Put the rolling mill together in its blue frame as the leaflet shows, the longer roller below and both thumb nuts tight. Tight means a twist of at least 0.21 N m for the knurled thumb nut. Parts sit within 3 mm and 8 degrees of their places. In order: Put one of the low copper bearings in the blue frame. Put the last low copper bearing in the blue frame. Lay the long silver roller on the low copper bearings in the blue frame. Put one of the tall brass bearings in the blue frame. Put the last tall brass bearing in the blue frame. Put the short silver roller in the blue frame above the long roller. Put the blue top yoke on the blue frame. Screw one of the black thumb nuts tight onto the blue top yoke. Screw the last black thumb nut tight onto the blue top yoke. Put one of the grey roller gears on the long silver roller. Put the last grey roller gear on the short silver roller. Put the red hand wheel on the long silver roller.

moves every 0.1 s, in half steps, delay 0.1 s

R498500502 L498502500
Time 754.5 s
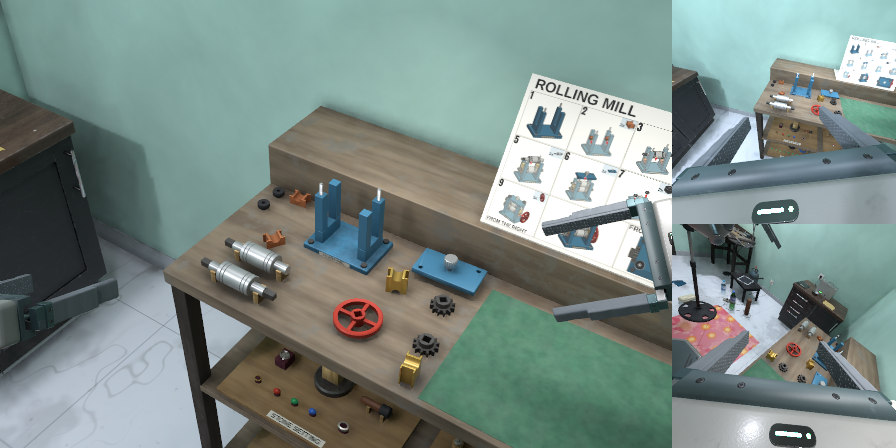C540 R581671429412543518506471596128e664691352 L419663413538546580592476470128e366700314

B501502498
B505506493
B511512487
B516519480
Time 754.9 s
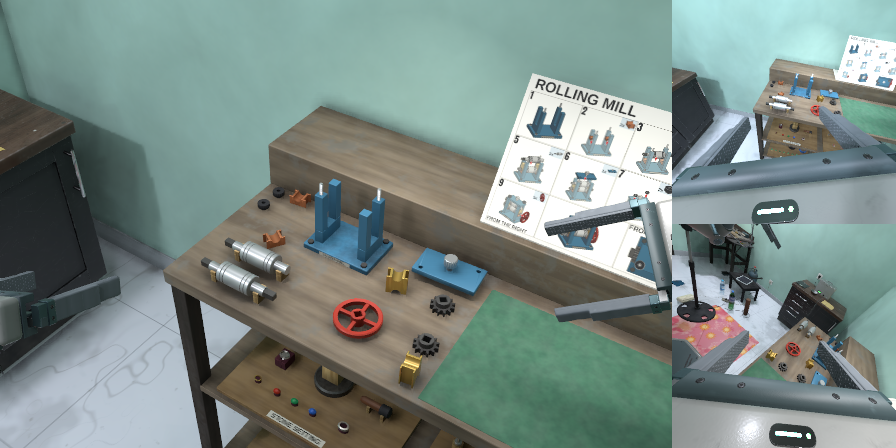C540 R581671428412543519507471596128e663691351 L420663414539546580592477469128e365700316

B521525474
L494504504 B526530468
B531534462
B535539457
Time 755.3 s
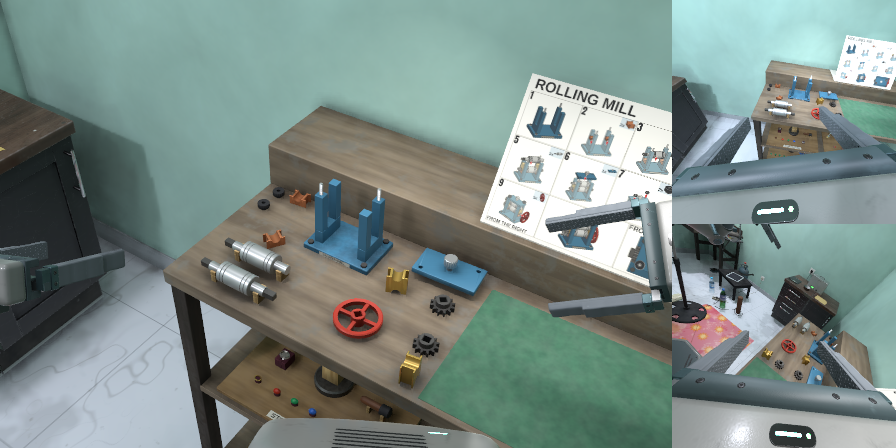C540 R581671431414543526514471595128e657691348 L419663428544546577590476462128e357700335

B540543452
B543546449
B545549446
R502502498 B547553445
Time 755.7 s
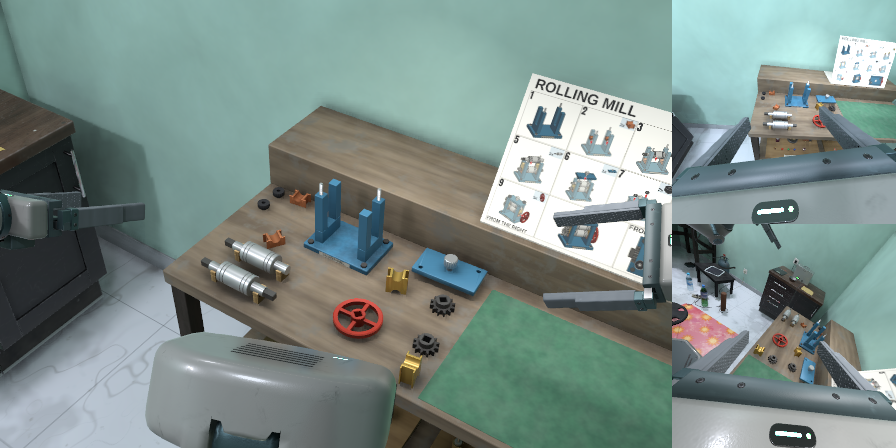C540 R583671435418543538527471592128e647691341 L422663455555546570583476450128e348700370

B548553442
B549552440
B549551440
B548551441
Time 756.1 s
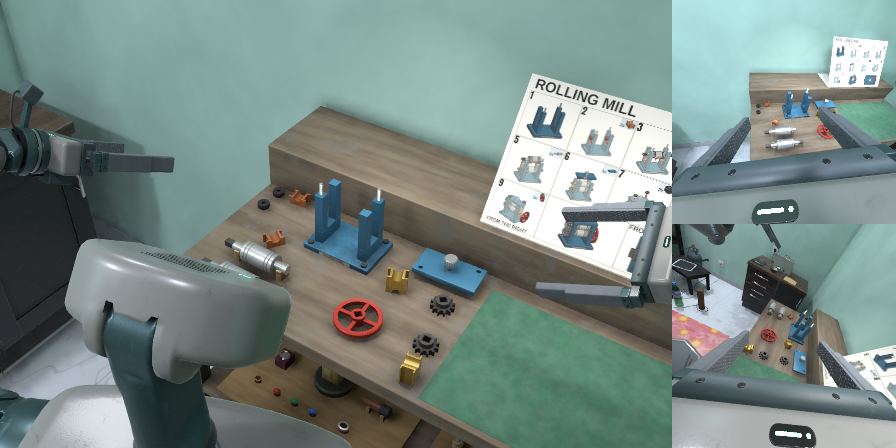C540 R584671439426543551542471586128e632691336 L429663487566546559574476437128e342699416

B547551443
B545549446
B542545449
B538542452
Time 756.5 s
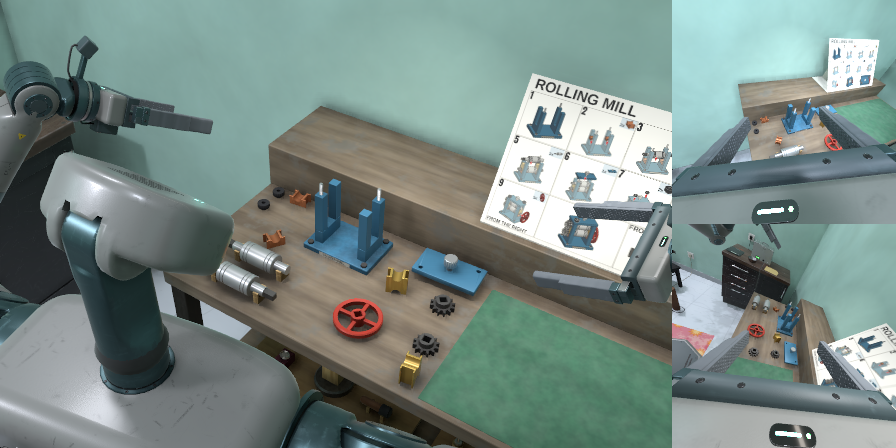C540 R588671444437543564558472576128e616691333 L445664520576546546560476424128e345699462

B534538457
B530534463
B526530469
B521525474
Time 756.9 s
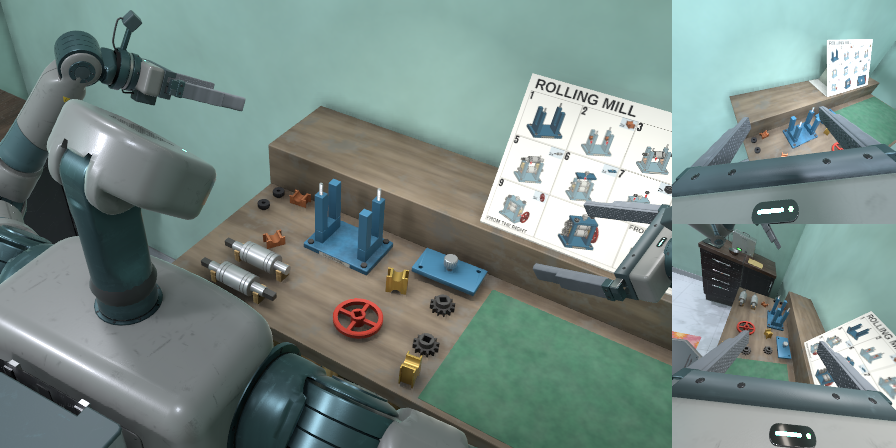C540 R590671446445544571567472569128e604690331 L457664540581546536551476417128e352699495

B516518479
B510511486
B505506494
hold
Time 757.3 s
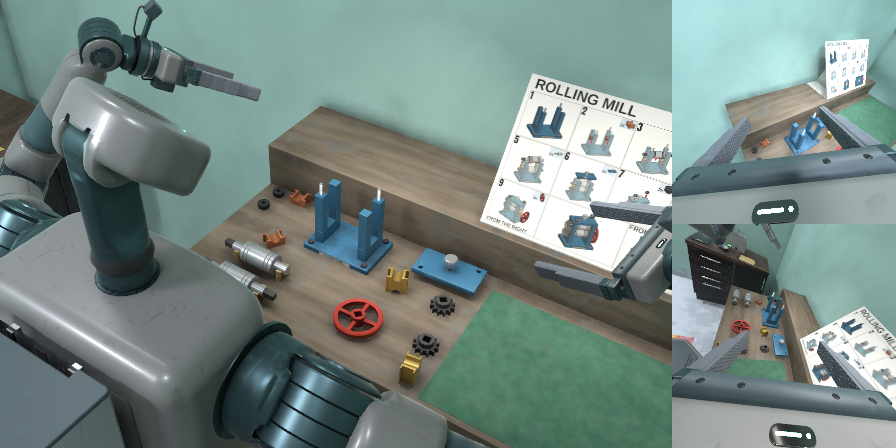C540 R592671446449544574570471565128e598690330 L464663546583546532546476414128e356699511

hold
hold
hold
hold
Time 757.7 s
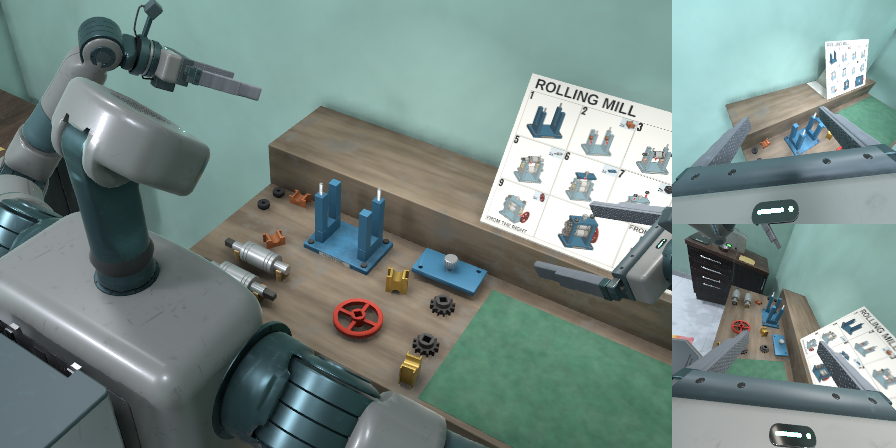C540 R592671446449543574570471565128e598690331 L464663546583546532546476414128e356699512

hold
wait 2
R498500500 L498500498
R502502504502502498500
R506506508502504494500
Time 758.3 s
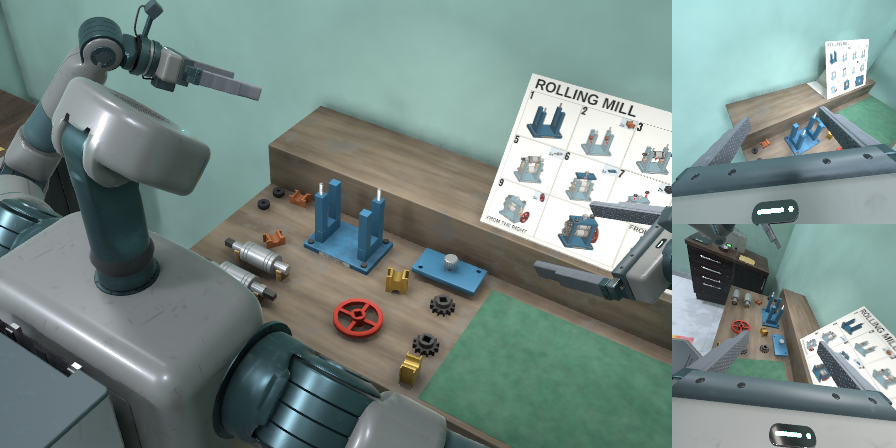C540 R592671447449543574570471565128e598690331 L464663547583546532546476414128e356699512

R509508514504506490500
R513510521505508488500
R519512527507510484500e503502516
R523512533509512480500e503502514
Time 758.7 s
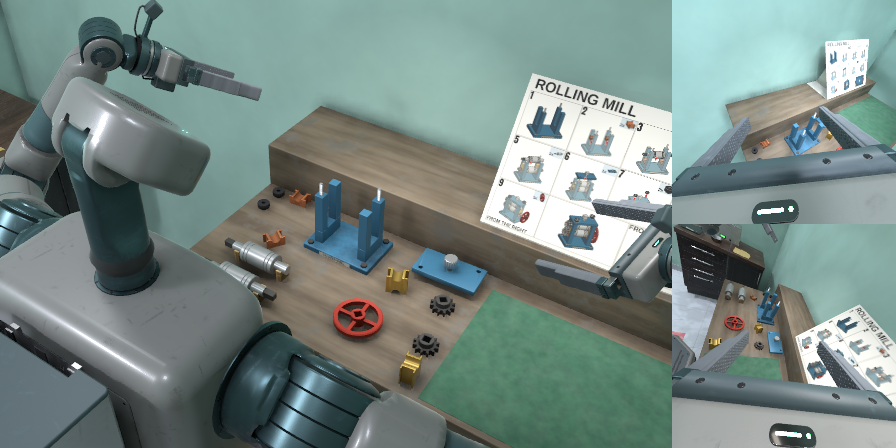C540 R594673449454544577571466562128e598691331 L464663547583546532546476414128e356699512

R528512537511514476500e503500514
R532512541511514472500e503502516
R536510544513516471500e501508518
R538508548516516465500e501508518
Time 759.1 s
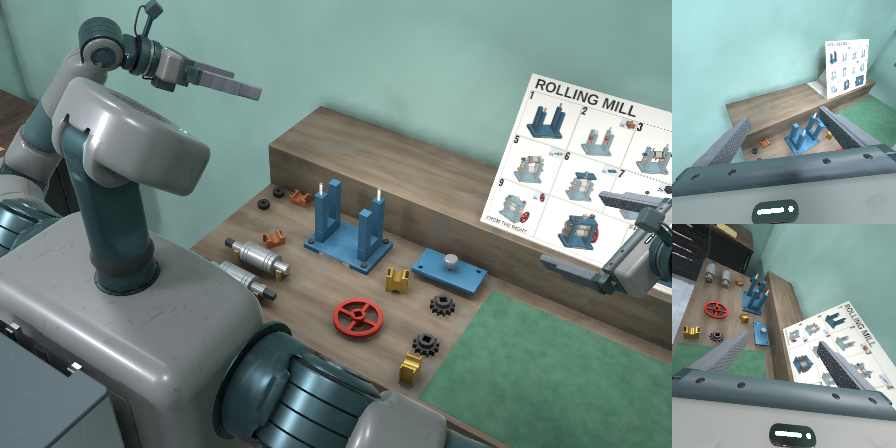C540 R599675456466545582570454555128e598690332 L464663547583546532546476414128e357699512

R538504550520516461500e501508518
R540500552522516457500e501506516
R538492552524514453500e501508518
R534484550524514449500e501508518
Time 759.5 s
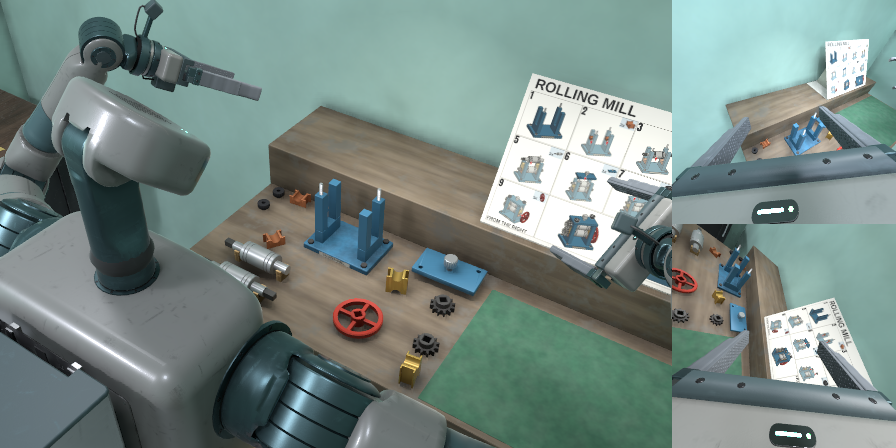C540 R604676464481543588563436544128e598690332 L464663547583546532546476414128e356699512

R528474549526512443500e503506520
R520464547531510439500e501508520
R508454546533506435500e501510520
R494446544535502431500e501510520
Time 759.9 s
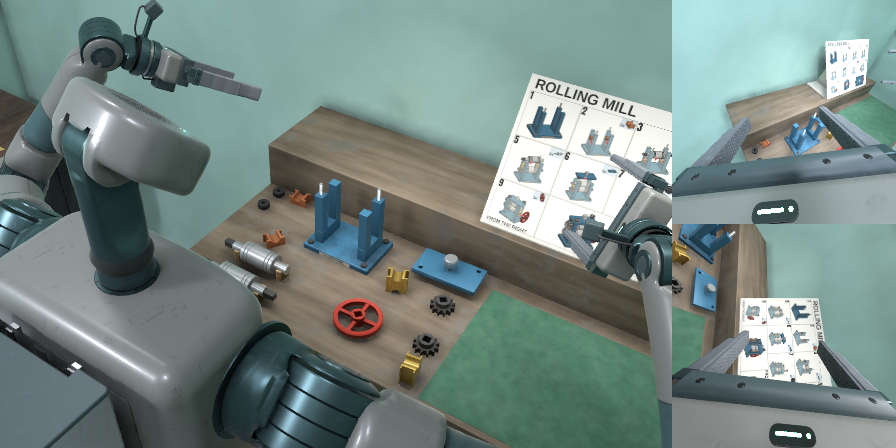C540 R610671474500530595538412527128e599691333 L464663547583546532546476414128e356699512

R476438539537500428500e501510520
R456430534539496426500e501512520
R433426527541492422500e501510520
R409424520542488420500e501510520
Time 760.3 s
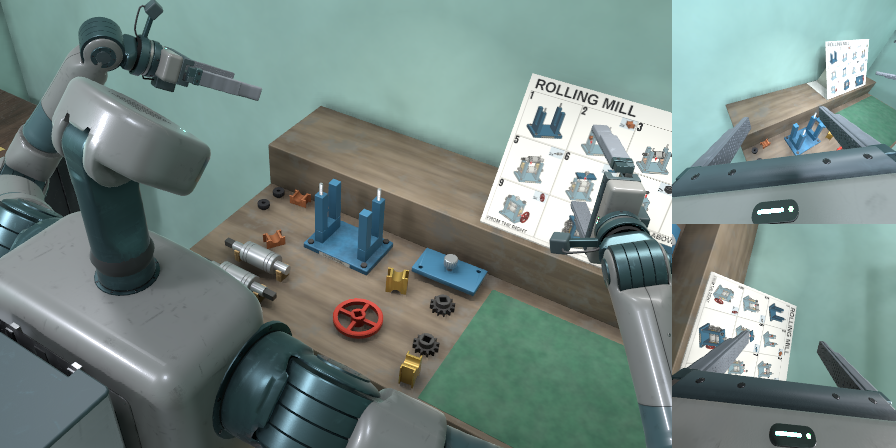C540 R607663480508510599504401510128e599691335 L464663547583546532546476414128e356699512

R385428511544482418500e501508518
R360432500546478418500e501508518
R338442487548474416500e501506518
R317456472548470416500
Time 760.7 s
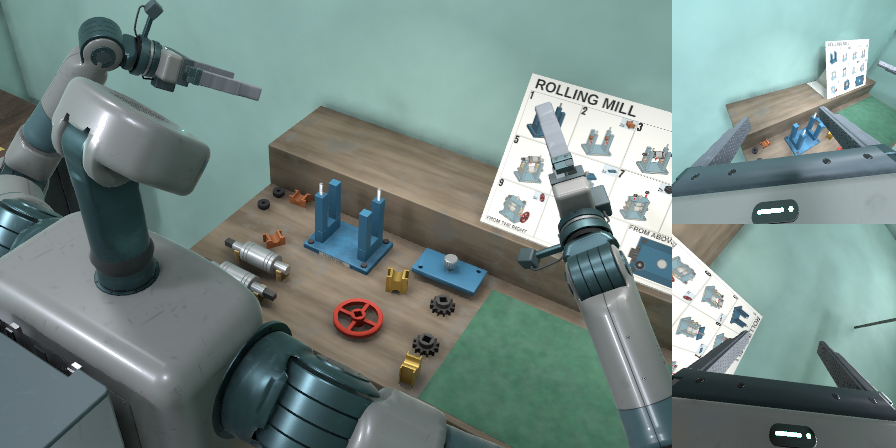C540 R588649483495481598454413481128e599692336 L464663547583546532546476414128e357699512

R300474457548464414500
R288492441548460414500
R281510422550456414500e503498516
R278528406550452416500e505498518
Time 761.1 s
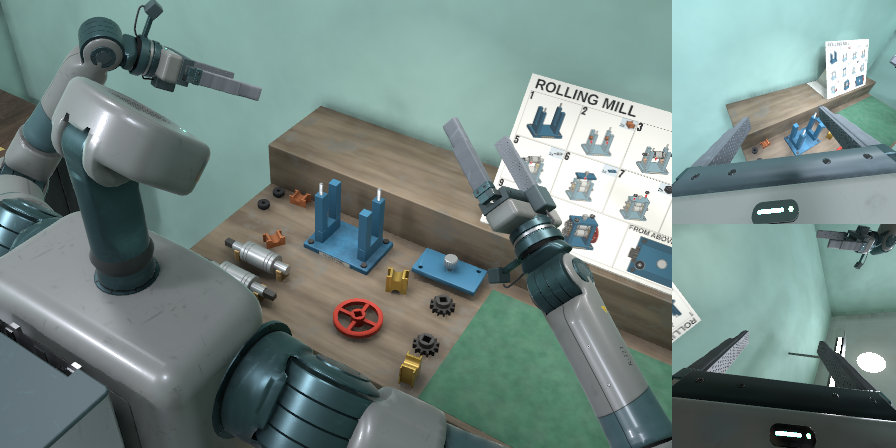C540 R555645476463465586427454450128e599694338 L464663547583546532546476414128e356699512

R281548390550448418500e505500522
R289564379550444418500e507496532
R304576367550440418500e508492538
R324588362550438418500e512486547
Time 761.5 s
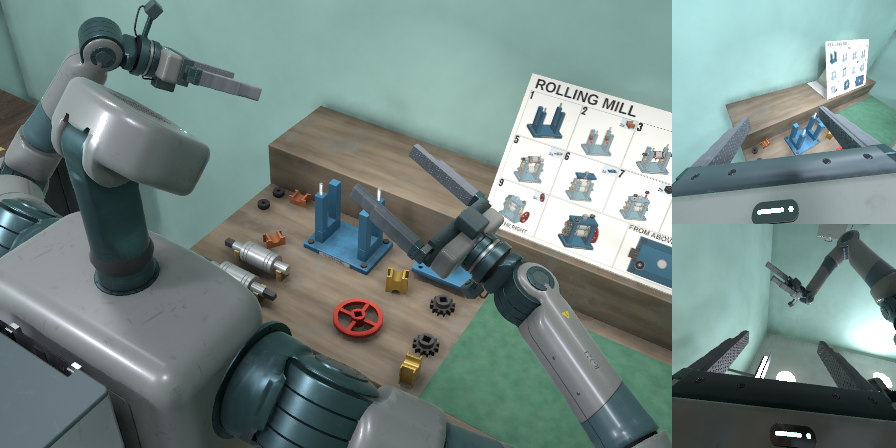C540 R519652458426469560436506423128e599694340 L464663547583546532546476414128e357699512

R348600363548436416500e516480557
R377610371546436414500e515476573
R411616384544438412500
R446618404540444414500
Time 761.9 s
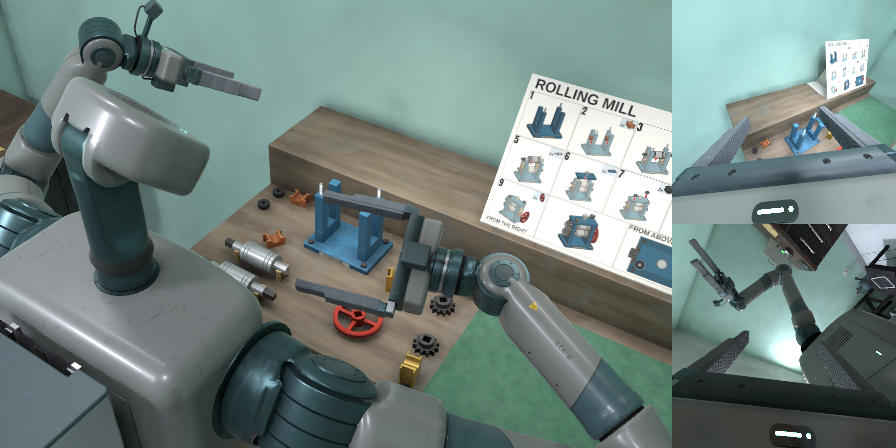C540 R495668436403499524479551416128e601691347 L464663547583546532546476414128e357699512

R479616427534450415500
R506610448532458417500
R529602467530464419500
R547592484527470421500
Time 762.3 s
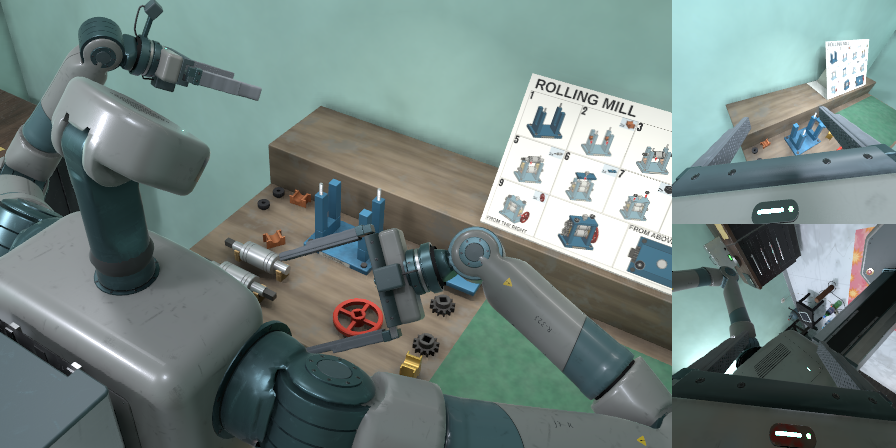C540 R491687424409542501530565430128e603684359 L464663547583546532546476414128e357699512

R562580499525474423500
R574568509525480425500
R581554520523484427500
R587542528523488431500
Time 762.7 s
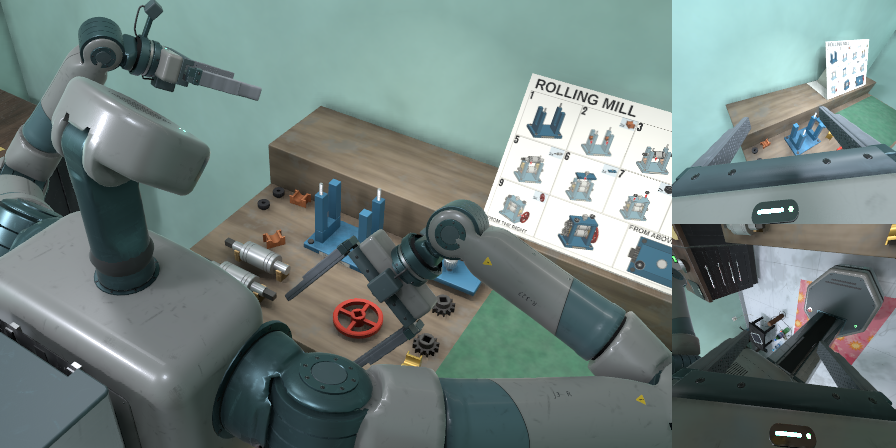C540 R501700424436577498565554446128e604674370 L464664547583546532546476414128e356699512

R589528532523490435500
R589514536523494439500
R585504536520496443500e499444534
R581494536518498449500
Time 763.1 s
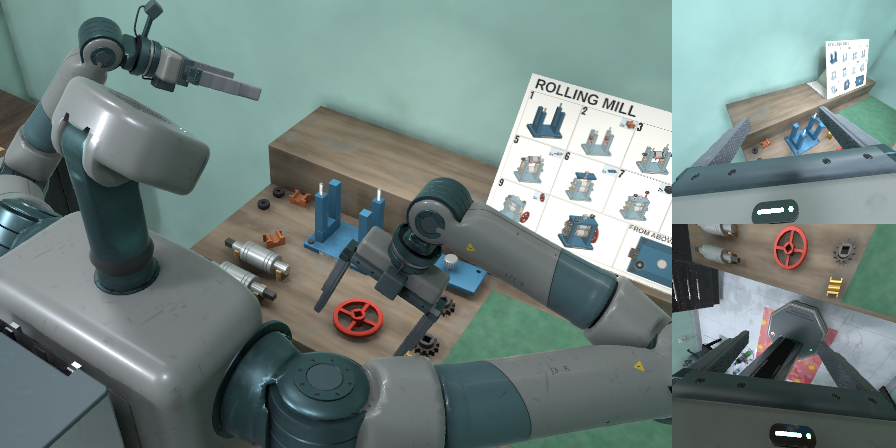C540 R516705430467594507584532456128e604665377 L464664547583546532546476414128e356699512

R575486533518500453500
R567482531516500459500
R559480529516500463500
R551478524513502469500
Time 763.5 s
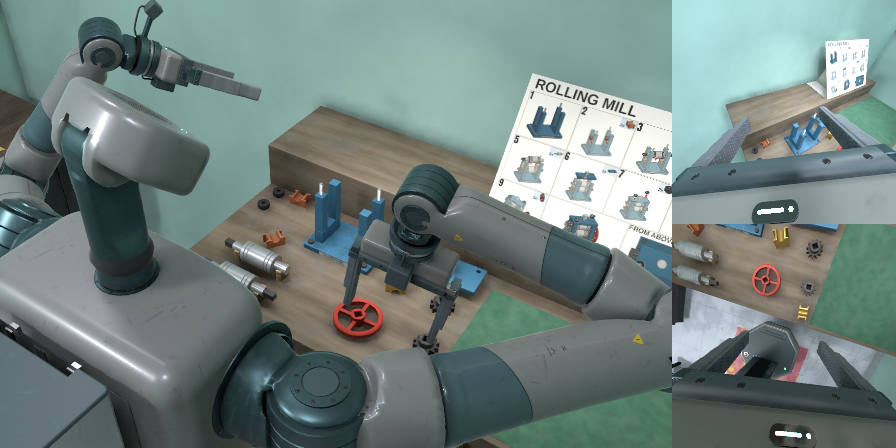C540 R528703436493598516590514459128e603656382 L464663547583546532546476414128e356699512

R543478520513502473500
R533480515511502478500
R524484511507502482500
R516488507505502488500
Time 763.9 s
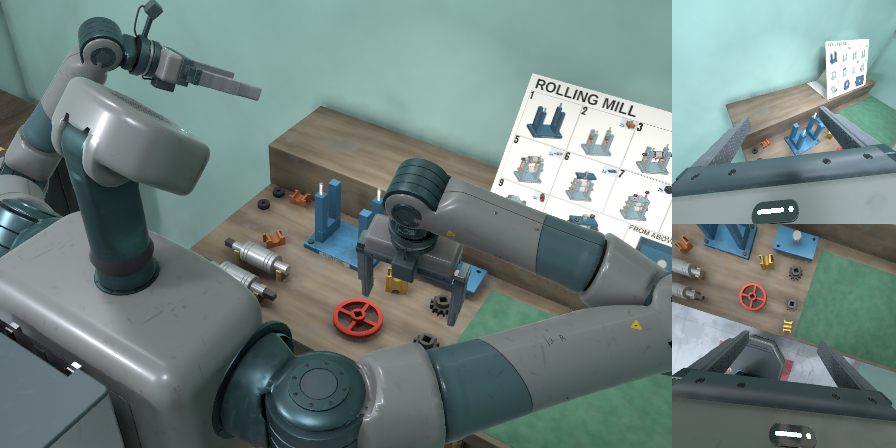C540 R535699440507597523591503458128e603652384 L464663547583546532546476414128e356699512

R508494502
hold
hold
hold
hold
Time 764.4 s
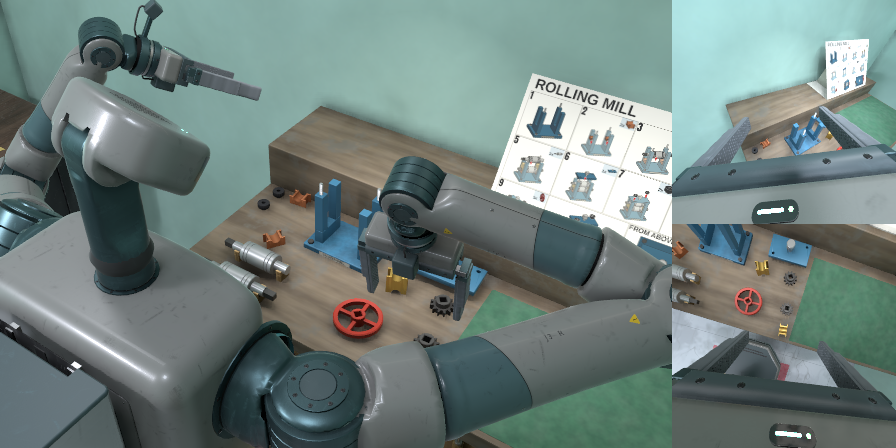C540 R537698441511596524591500458128e602650386 L464663547583546532546476414128e356699512

hold
hold
hold
R498498496
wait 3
R500518502500500500479 L502522492500502510500
R500520502 L505540488499504518500
R500518502 L504540490
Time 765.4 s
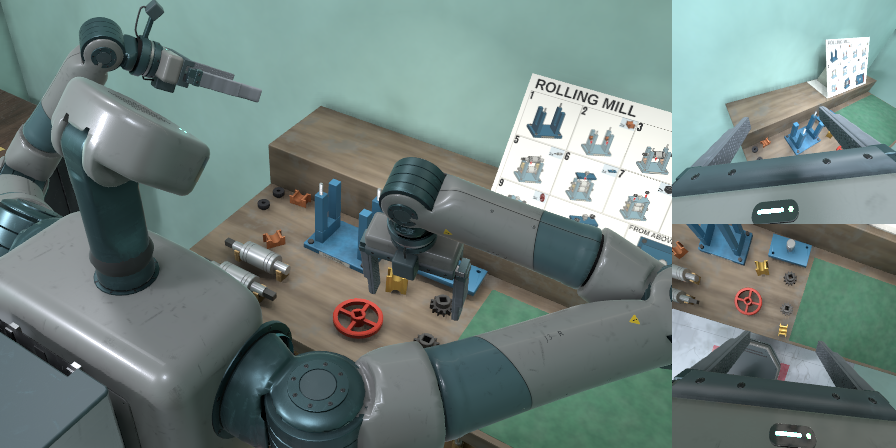C540 R537699441511596524591500458108e602650386 L464665546582548531546477414128e357699512

L502524494500502510500
hold
hold
hold
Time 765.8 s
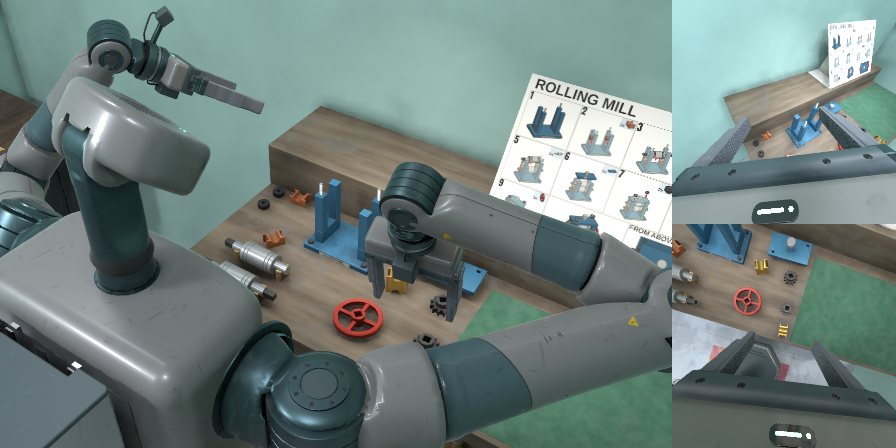C540 R537701441511596524591500458107e602652386 L464669546579553530546480414128e357698512

hold
hold
L498498496
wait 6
L500500496
hold
hold
R506524504498500500460e502520496 L502528492498502508460
R511550515496500502460e504538492 L505558488497504516460
R515586521494500504460 L511596482497506528460
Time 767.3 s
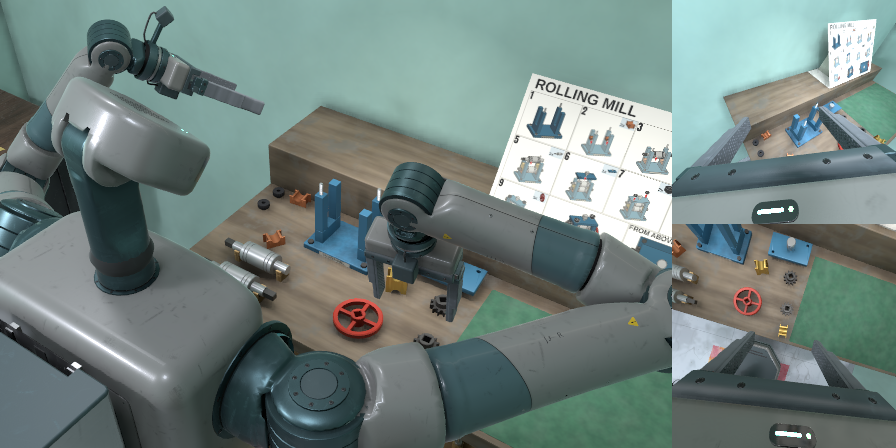C540 R537701441511596524591500458095e602652386 L465670545579554530546480414128e357698512

R513610521494500504484 L515622479496508536460
R508628510492498504500 L513638477496508540463
R500632498492498504500 L509644474494510544500
R494614490492500504500 L507646472494510544500
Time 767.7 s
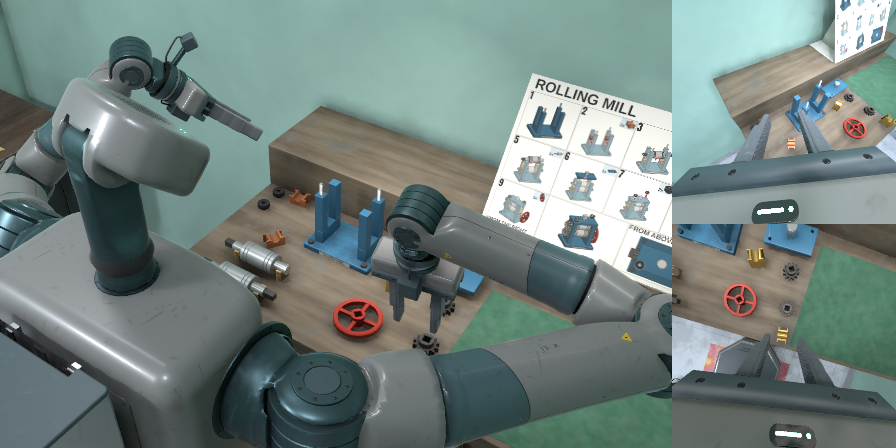C540 R539715445510597520591500458050e602664385 L467685543571566526546485412051e359700512

R494586490e497554488 L507644470492512546500
R496552492498500502500 L507644468492512546500e560532507
L505642468492512546500e566534505
L507640470492512544500
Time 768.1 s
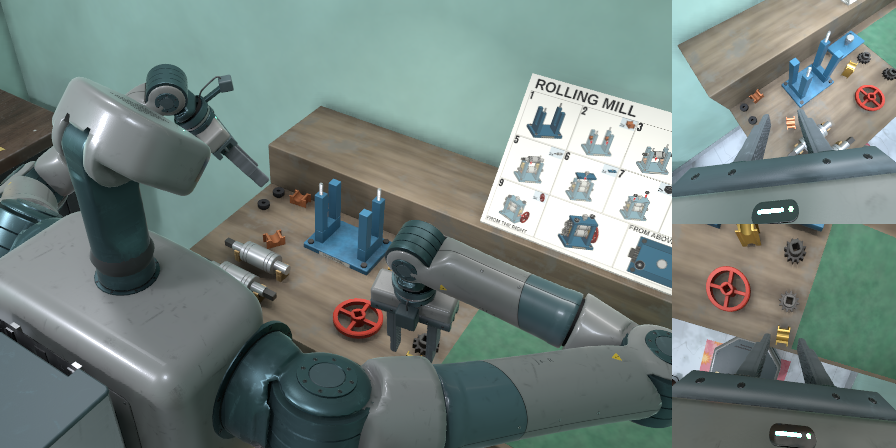C540 R539734444508598516591500458050e602674383 L469712538551584518543494410051e364703513

L509632474494510538500
L511610484497506526500
L512584493499504514500
L508550498500502506500
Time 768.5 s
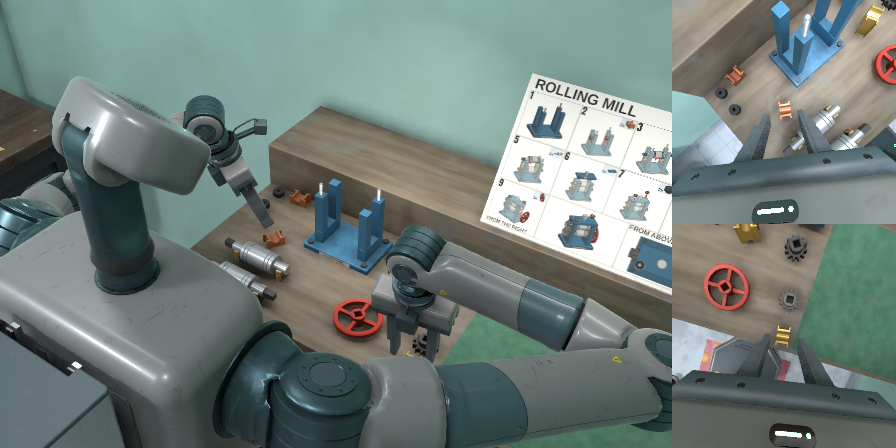C540 R539735444507598516591500458050e602675383 L470732535534593513538499408051e373709513

hold
hold
R498500498 L500500498
hold
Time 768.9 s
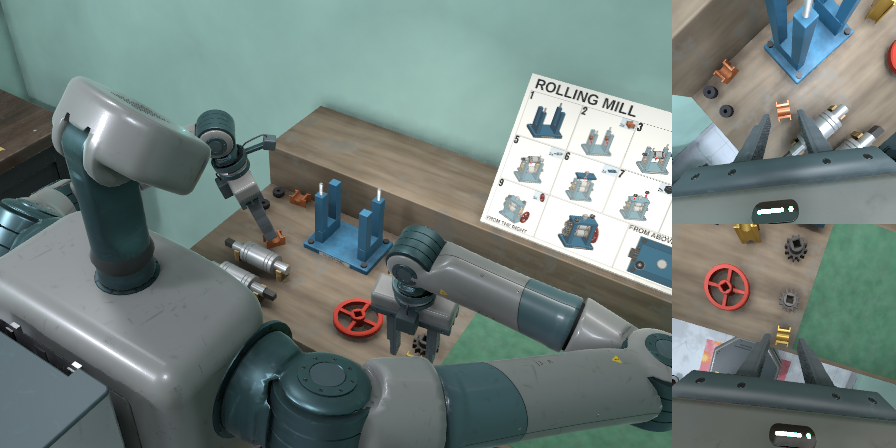C540 R539735444507598516591500458050e602675383 L471741535530595512537500407051e374711512

hold
L508520502
L514542505500498498500
L518554507
L516548505
